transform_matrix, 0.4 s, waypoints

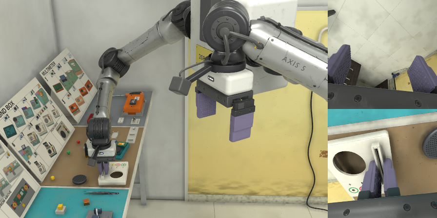R 405 -230 42, 0 0 -100, 89 -46 0, 9. L 367 441 532, 0 0 -100, 0 -100 0, 94. Base. Camera 737 947 847, -40 -81 -42, -89 46 -2
right matrix: 0.460 0.888 -0.002 0.405 0.888 -0.460 -0.005 -0.230 -0.005 0.001 -1.000 0.042; gripper: 0.009
left matrix: 1.000 0.000 -0.001 0.367 0.000 -1.000 0.000 0.441 -0.001 0.000 -1.000 0.532; gripper: 0.094
base: 0.000 0.000 0.000

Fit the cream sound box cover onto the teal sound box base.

right matrix: 0.615 0.789 -0.001 0.352 0.789 -0.615 -0.002 -0.374 -0.002 0.001 -1.000 0.096; gripper: 0.000
left matrix: 1.000 0.000 -0.001 0.367 0.000 -1.000 0.000 0.441 -0.001 0.000 -1.000 0.531
